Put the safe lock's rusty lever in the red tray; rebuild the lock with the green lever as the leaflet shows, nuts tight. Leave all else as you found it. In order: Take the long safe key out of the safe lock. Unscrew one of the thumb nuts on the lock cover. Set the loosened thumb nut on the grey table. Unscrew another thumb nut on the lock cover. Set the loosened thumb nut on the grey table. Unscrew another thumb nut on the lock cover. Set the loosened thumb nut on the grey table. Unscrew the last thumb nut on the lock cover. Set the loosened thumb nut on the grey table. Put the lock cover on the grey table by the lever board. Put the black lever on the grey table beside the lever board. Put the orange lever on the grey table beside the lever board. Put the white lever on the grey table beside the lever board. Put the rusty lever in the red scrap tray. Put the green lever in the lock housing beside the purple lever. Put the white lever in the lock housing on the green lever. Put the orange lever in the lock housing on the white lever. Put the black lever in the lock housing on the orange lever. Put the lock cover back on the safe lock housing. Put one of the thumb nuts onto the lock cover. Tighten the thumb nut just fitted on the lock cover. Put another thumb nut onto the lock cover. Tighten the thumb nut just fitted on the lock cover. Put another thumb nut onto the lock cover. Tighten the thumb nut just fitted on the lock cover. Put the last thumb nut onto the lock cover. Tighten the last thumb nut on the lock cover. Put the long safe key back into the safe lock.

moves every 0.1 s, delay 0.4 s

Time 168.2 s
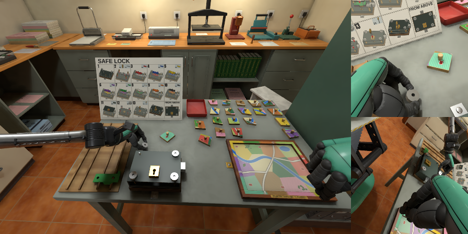C541 R573577281500600500400500508000t515551622i523546624m505540619r490540563l478540557e622567214 L466622347544590499499499400010t514471624i515438625m506456565r490458557l478459552e386540274 E506534

Rt501496501i500502500m501509505l500500499
Rt500493502i500504501m501510506r500500501l500500501
Rt501497501i500501500m501508505r500500503l500499502
Rt501504499i499498499m501505504r500500501l500500501
Rt502505498m501505503r500500499l500500499
Rt501502499i500499499m501507504r500500498
Rt501500500i500500499
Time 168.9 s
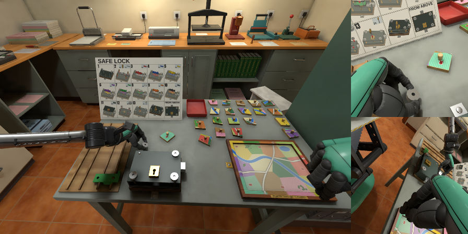C541 R573577281500600500400500508000t515551622i523547624m505540619r490541562l478540556e622567214 L466622347544590499499499400009t515471624i515437626m506456565r490458557l478459552e386540274 E506534

Rt501501500l501500500
Rt501500500
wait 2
Rt501502499
Ri500499499m501506504
Rl500500499
Ri500500499
Rt501500501i500501500m501507505
Rl500500501
Rt501497501i500502500m501508505r500500501
Rt500492502i500504501m501510506r500500502l500500502
Rt500494502i500503501r500500503l500500503
Rt501501499i500499499m501507504r500500502l501500502
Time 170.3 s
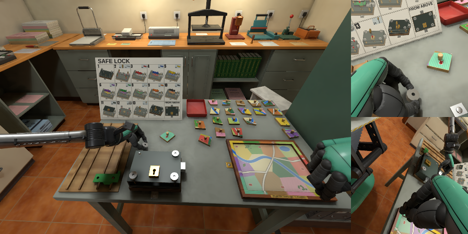C541 R573577281500600500400500508000t515551622i523546624m505540619r490541561l479540555e622567214 L466622347544590499499499400009t515471624i515437626m506456565r490458557l478459552e386540274 E506534

Rt501505498i499497498m501505503r500500499l501500499
Rt501503499i499498499m501506504r500500497 L500500500
Rt501501500i500500499l500500498 L500501500
Rm501507505 L500503500
Rt501500500i500501500 L500504500
Rt501496501i500502500m501509505r500500501l500500501 L500503501t500497499i500505499
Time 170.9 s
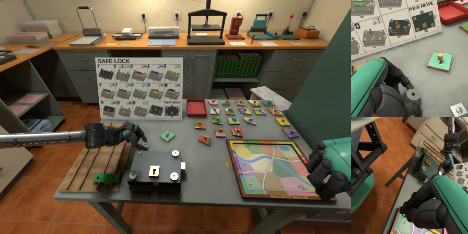C541 R573577281500600500400500508000t515551622i523546624m505540619r490541563l479540557e622567214 L466622347544590499499499400009t515471624i515437626m506456565r490458557l478459552e386540274 E506534

Rr500500502 Lt500499500i500501500
Rt501501500i500500499m501507504 Lt500501500i500499500
Rt501505499i499498499m501506504r499500500 Lt500501500i500498500
Rt501504499r500501498l500500499 Lt500502500i500498500
Rt501499501i500501500m501508505 Lt500503500i500497500
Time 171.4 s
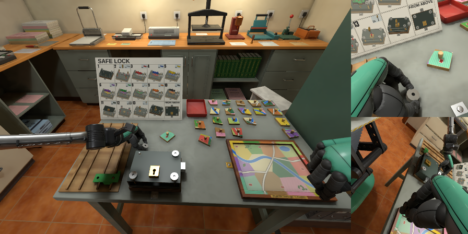C541 R573577281500600500400500508000t515551622i523546624m505540619r490541562l479540556e622567214 L466623347544590499499499400010t515471624i515437626m506456565r490458557l478459552e387540275 E506534

Rt501497501r500500501l501500500 Lt500507500i500492499m500500502r500500502l500501502
Lt500505500i500494499r500500504
Ri500501500m501509505l500500501 Li500496500m500501507r500501504l500501505
Rt501499500m501508505l500500501 Lm500501507r500500504
Rt501500500i500500499 Lm500500506r500500502
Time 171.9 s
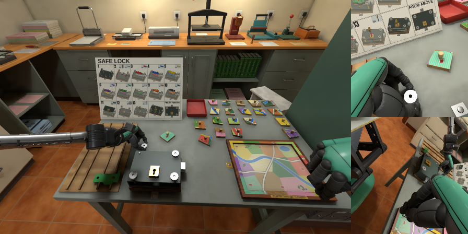C541 R573577281500600500400500508000t515551622i523547624m505540619r490541561l478540556e622567214 L466623347544590499499499400015t515474624i515433626m506456565r490458557l478459552e387540275 E506534

Rt501501499m501507504l501500500 Lr500500502l500500502
Ri500499499r500500499l500500499 Lr500500502
Rt501501500i500500499 Lm500500501
Rt501503499i499499499m501506504r500500498l500500499 Lr500501501l501500501
Rt501501500i499500500m501507505 Lr500501501
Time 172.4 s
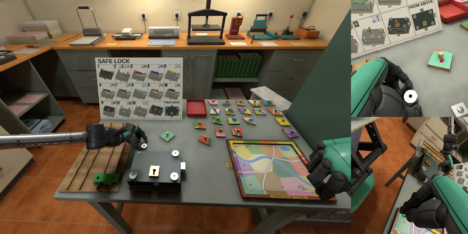C541 R573577281500600500400500508000t515551622i523547624m505540619r490541563l479540557e622567214 L466623347544590499499499400022t515479624i515427626m506457573r490458563l478460558e387540275 E506534

Rt501500500i500501500
Rt501503499i500499499m501506504 Lr500501501
Rl500500499
Rt501500500i500500499m501507505
Rt501497501i500502500m501508505r500500501l501500500
Rm501509505r500500502l501500502
Rt501498501i500501500m501508505
Rt501501499i500500499m501507504l500500501
Rt501502499r500500499l500500499
Rt501501500
Rt501503499i499499499m501506504
Rt501501500i500500499m501507505r500500499
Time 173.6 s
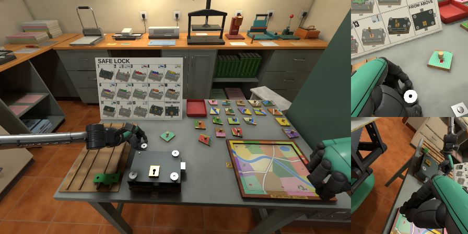C541 R573577281500600500400500508000t515551622i523546624m505540619r490541562l479540556e622567214 L466623347544590499499499400022t515479624i515427626m506457574r490460566l479461559e387540275 E506534

Rt501500500
Rt501501500
Rt501497501i500502500m501509505r500500501
Rt500496501r500500502l500500501
Rr500500502l500500502
Rt501502499i500499499m501507504l500500501
Rt501505499i499498499m501505504r500500499l500500499
Rt501504499m501506504r500501498
Rt501500500i500501500m501508505l501501498 L499498500t501501501
Rt501497501i500502500m501509505r499500500l501500500 L498492500
Rt501499500i500501500m501508505r500499501 L497486500t500502500i500499500e497491497
Rt501501499i500500499m501507504 L497483500e497489496
Rt501503499i500499499m501506504r500500499 L498484500i500498500
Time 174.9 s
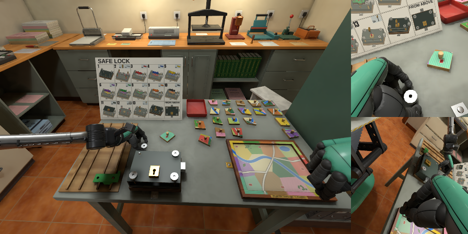C541 R573577281500600500400500508000t515551622i523546624m505540619r490541562l478540556e622567214 L465623347544590499499499400022t515479624i515427626m506457574r490460566l479461559e387540275 E506534

Rt501504499i499498499l500501499 L500486500501503502500
Rt501503499i500499499 L501490498502507504500t500501500
Rt501499500i500501500m501508505 L504490499502510506500
Rt501498501r500500501l500500501 L505489499503512508500t500502500i500499500e501496502
L507487498504514509500e501498502
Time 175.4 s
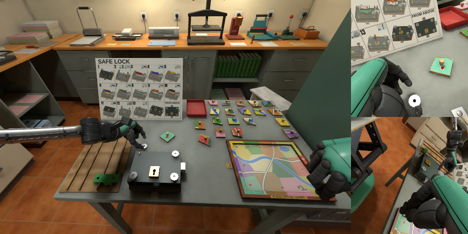C541 R573577281500600500400500508000t515551622i523546624m505540619r490541562l479540556e622567214 L464616347543590499497500400025t515481624i515425626m506457574r490460566l479461559e385536273 E506534

Rt501501500i500500499m501507505 L507486497503515510500t500502500i500498500e501498502
Rt501500500i500501500m501508505 L508485498503516510500e504493505
Rt501498501 L508486497504516510500t500502500i500498500e506490506
Rt501497501i500502500r500500501l501499501 L508487497504516510500t500501500
Rt501499500i500501500 L508487497504515510500t500502500
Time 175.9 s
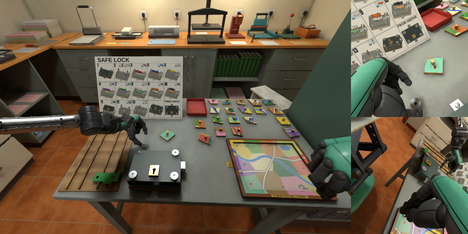C541 R573576280500600500400500508000t515551622i523546624m505540619r490541562l478540556e622567214 L467608346529596496475503403027t515483624i515424626m506457574r490460566l479461559e385533273 E506534

L508488497503515509500
Rt501501499i500500499m501507504 L508486497503516509500i500498500
Rt501503499i500499499m501506504r500500499l500501499 L507488497503516508500
Rt501504499r500500498l500501498 L507490497503516507500t501502500i500498500
Rt501502499m501507504 L507493497502517504500
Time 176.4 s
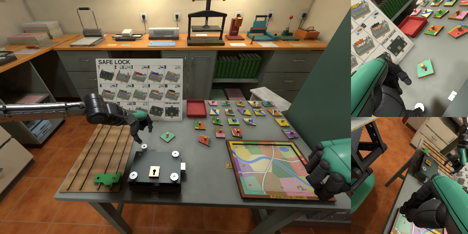C541 R573577281500600500400500508000t515550622i523547624m505540619r490541563l479539557e622568214 L470603345510599497448503415031t515485624i515422626m506457574r490460566l479461559e389529277 E506534

Rt501497501i500502500m501509505 L506496497501518501500t500502500i500498500
Rt500496501r500500501l500499501 L506498497500519500500
Rt501501500i499500500m501507505 L506498496500519500500t500502500i500498500e503501504
Rt501504499i499499499m501506504l500500501 L506498496500519500500e504502505
Rt502506498i499498499m501505504r500500499l501501499 L505498496500518500500t500502500i500498500e504505505
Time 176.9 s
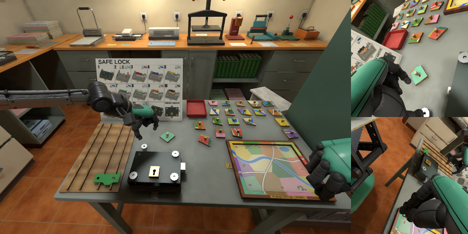C541 R573577281500600500400500508000t515550622i523546624m505540619r490541561l479540555e622567214 L474599344499600500424500435034t515487624i515420626m506457574r490460566l479461559e391527279 E506534

Rt501503499i500498499m501506504r500501498 L506497497500518499500e505506506
Rt501501499i500499499m501507504 L506498495500519499500t500502500
Rt501499500i500501500m501508505 L506499495500519500500t500501500
Rt501498501r500499501l500499501 L506498497500519500500t500502500i500498500
Rt501503499i500499499m501506504 L506498497500519500500t500501500
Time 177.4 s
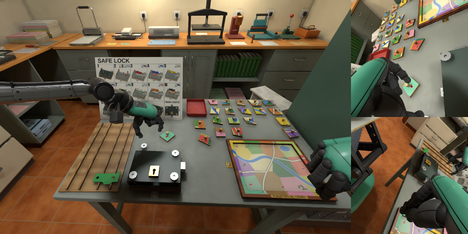C541 R573577281500600500400500508000t515551622i523546624m505540619r490541561l479540555e622567214 L477597342500600500407500464037t515489624i515417626m506457574r490460566l479461559e392528281 E506534

Rt501504499l500499500 L506498496500519500500t500502500
Rt501501500i500500499m501507505r500501499l500501499 L506498496500518500500t500501500
Rt500496501i500502500m501509505r500501500l500501500 L505498497499516500500e511500509
Rt500494502i500503501m501510506r500500502l500500502 L503498498499509500500e507498506
Rt500497501i500502500m501509505r500499503 L501499499500503500500
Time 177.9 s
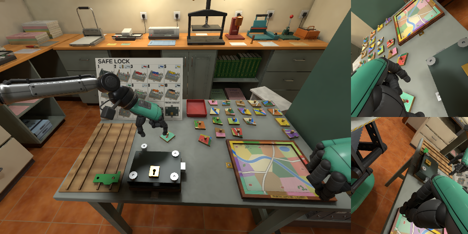C541 R573577281500600500400500508000t515551622i523546624m505540619r490540562l479539556e622567214 L480596340500600501400500498040t515491624i515415626m506457574r490460566l479461559e396532286 E506534

Rt501502499i499499499m501506504r500499501
Rt501503499r500500499l501500499
Rr500501498
Rt501504499i500498499r500501498l500501498
Rt501503499i500499499 L501500500500502500500t500501500i500498500
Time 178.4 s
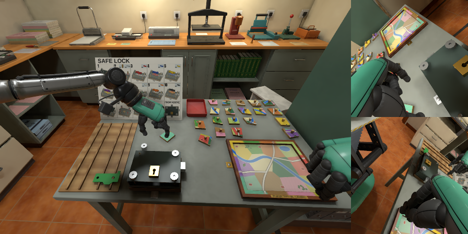C541 R573577281500600500400500508000t515551622i523547624m505540619r490540564l478540557e622567214 L482596339500600500401500513041t515492624i515415626m506457574r490460566l479461559e399531288 E506534

Rt501500500i500501500m501507505l500500499 L503499498500509500500
Rt500495502i500503501m501509506r500500501l500499501 L504498497500515500500t500502500
Rt500497501i500502500m501509505r500499502l500499502 L505497497500518500500
Rt501499500i500500499m501508505 L506497496500519500500t500502500i500498500
Rt501500500 L505498496500519501500
Rt501501499i500499499m501507504r499500499l501500500 L505497496500519501500t500502500e516499510
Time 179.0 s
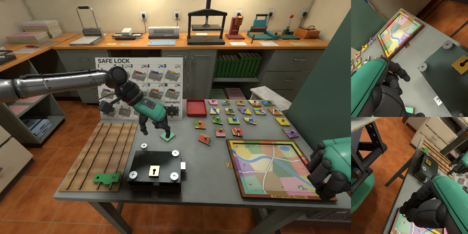C541 R573577281500600500400500508000t515550622i523547625m505540619r490541561l479540555e622567214 L483595338500600500403500524043t515493624i515413626m506457574r490460566l479461559e401532290 E506534

Rt501501500i500500499l501500499 L506497496500518500500e517498510
Rt501500500i500501500 L506498496500518500500t500502500i500498500e517499509
L506500496500518500500
Rt501499500m501508505 L505501496500519500500t500502500i500498500
Rt501500500i500500499m501507505 L505502496500519500500
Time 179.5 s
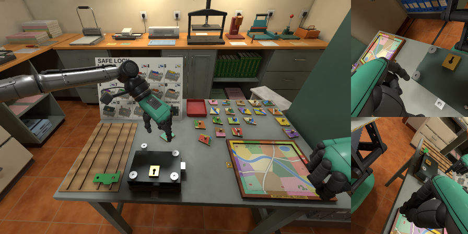C541 R573577281500600500400500508000t515550622i523546624m505540619r490540562l479539557e622567214 L486594336500600501417500556046t515495624i515412626m506457574r490460566l479461559e409533295 E506534

Rt501502499m501507504 L505502496500518501500t500502500i500498500
Rr500501499 L505502496500518501500
Rt501500500 L506501497500519500500t500502500e519499507
Rt501501500 L506502497500519500500e519499507
Rt501502499l500501499 L505502497500518500500t500502500i500498500e518500506
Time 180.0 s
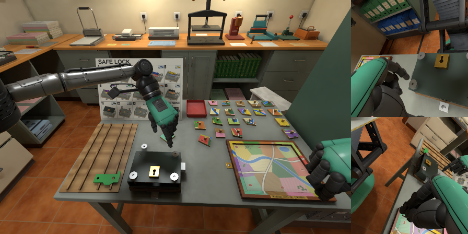C541 R573577281500600500400500508000t515550622i523546624m505540619r490540562l479539556e622567214 L489595334500600500441500580050t515497624i515409626m506457574r490460566l479461559e418535299 E506534

Rt501501500 L505502497500518500500e518501505
L505502496500519500500t500502500i500498500e518500504
L505503495500519501500
Rt501499500i500501500m501507505 L505502496500518501500t500502500i500499500
Rr500500501l501499501 L506502496500518500500
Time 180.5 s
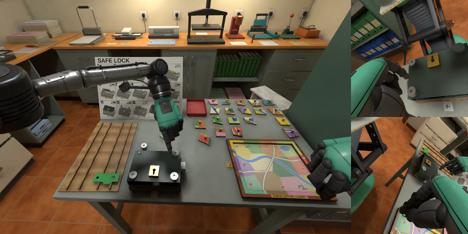C541 R573576281500600500400500508000t515551622i523546624m505540619r490541561l479540555e622567214 L492596332501600500471500596053t515500624i515406626m506457574r490460566l479461559e427534302 E506534

L506502496500518500500i500498500
Rt501502499i499500499m501507504 L505502496500518500500t500501500
L505501496500519500500t500501500i500498500e515497501
Rt501504499i499498499m501506504r500500499l500501499 L505501495500519500500t500501500e515496501
Rt502508497i499496498m500504503r500500498 L505502496501518501500t500502500i500499500e514497501
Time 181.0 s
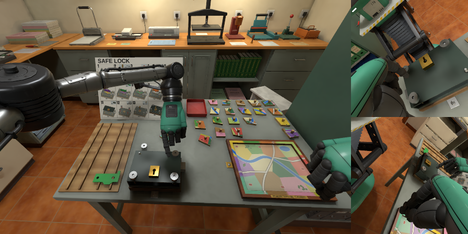C541 R573577281500600500400500508000t515550622i523546624m505540619r490541562l479540556e622567214 L495597330501600500505500600057t515502624i515404626m506457574r490460566l479461559e436535304 E506534

Rt502507497i499497498l500501498 L505503496500518500500
Rt501503499i500499499m501506504 L505502496500518500500i500499500
Rt502504498 L505500497500516500500
L505501497500513500500t500501500
Rt501500500i500501500m501507505 L503501497500510500500
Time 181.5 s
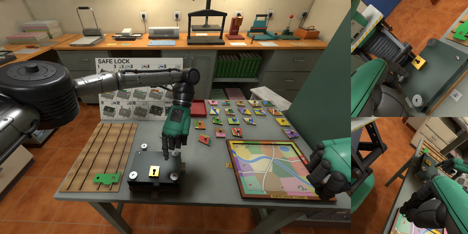C541 R573577281500600500400500508000t514551622i523546624m505540619r490541561l479540555e622567214 L497598328500600500538500592061t515505624i515402626m506457574r490460566l479461559e443535305 E506534

Rt501501500r500500501l500499501 L502501498500507500500
hold
Rt501500500
Rm501508505r500500501l501500501
Rr500500501
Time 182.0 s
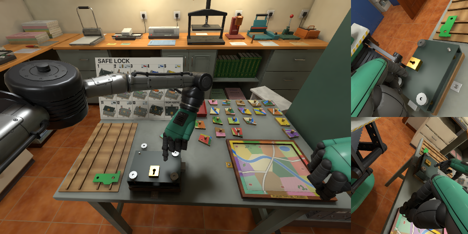C541 R573577281500600500400500508000t515550622i523546624m505540619r490541560l478540554e622567214 L499599326501600500558500582062t515506624i515401626m506457574r490460566l479461559e447535305 E506534

Rt501501500
Ri500500499m501507504 Li501499500m500500501
Lt500501500i503497500m499499514
Rt501499501i500501500m501508505 Lt500504499i506495499m498483537
Rt501497501i500502500r500500501l500500501 Lt500505499i507495499m499459546
Rt500496501m501509505 Lt500505499m501447533
Rt500497501r500500502l500500502 Li503497499m502457512
Rt501501499i500499499m501507504r500500501l500500501 Lm501474502
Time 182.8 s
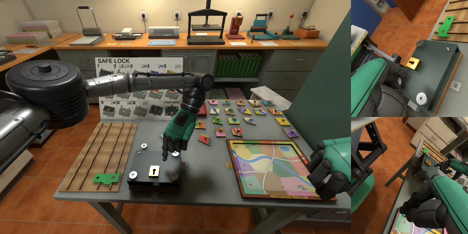C541 R573577281500600500400500508000t515551622i523547624m505540619r490541562l479540556e622567214 L499599326501600500558500581066t515507624i518399625m505455592r490460566l479461559e447535305 E506534

Rt501503499i499498499m501506504r500500499l500500499
Rt501502499i499499499r500500498 Lm500495500
Rr500500498l501500498 Lt500498501i500505501m500503500
Rt501503499 L500501499t500496501i500506501m500505500
Rt501505498i500498499m501505504r500500499 L500503499t500494501i500507501m500506500
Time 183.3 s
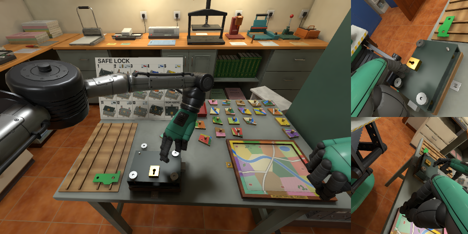C541 R573577281500600500400500508000t515551622i523546624m505540619r490541563l478540557e622567214 L499599326501600500558500581096t515512623i524395624m506395626r490460566l479461559e447535305 E506534

Rr500501499l500501499 L500504499t500489501i500505500m500510500
Rt501502499i500499499m501507504 L500504500t500488501i500506500m500512500
Rt500496501i500502500m501509505r500500501l500500501 L500504500i500510500m500512500
Rr500499502l500499502 L500504500i500511500m500511500
Rt501501500i499500500m501507505 L500505500t500497498i500511500m500511500
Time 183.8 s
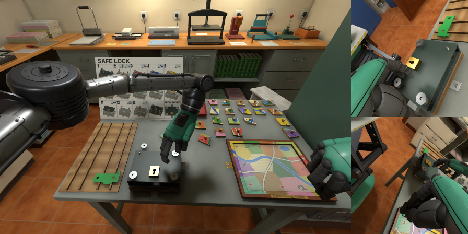C541 R573577281500600500400500508000t515550622i523546624m505540619r490541561l479540555e622567214 L499600326501600500558500581092t515508624i524402626m506400625r490460566l479461559e447535305 E506534

Rt501506498i499498499m501505504r499500500l501500500 L500505500t500493499i500511500m500505500
Rt502507497i499497498m501505503r500501498l500501499 L500506501t500491500i500504500m500505500e502499500
Rt501504499i500498499m501506504l500501498 L500507501t500489500i500505500m500505500
Rt501501499i500500499m501507504 L500507500t500491500i500504500m500505500
Rt501499500i500501500m501508505l501500500 L501507499t500496500i500505500m500505500
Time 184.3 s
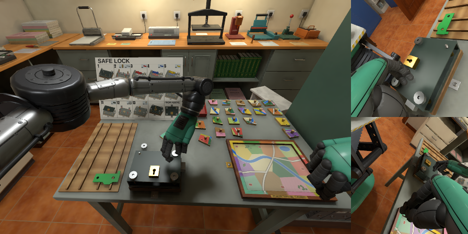C541 R573577281500600500400500508000t515550622i523547624m505540619r490541562l479540557e622567214 L499602326501600500558500581059t515493624i523419626m506419625r490460566l479461559e448537305 E506534

Rt500497501i500502500r500499502l501499502 L500507499t500497500i500504500m500504500
Rt501503499i499499499m501506504r500499501l500499501 L500507500t500496500i500503500
Rt501505499i499498499 L500505500t500496499i500503499m500502499r500500499
Rr499500499l500501499 Lt500499500i500501500m500501500r500499500
Rt501503499i500499499 Lt500499500r500499500
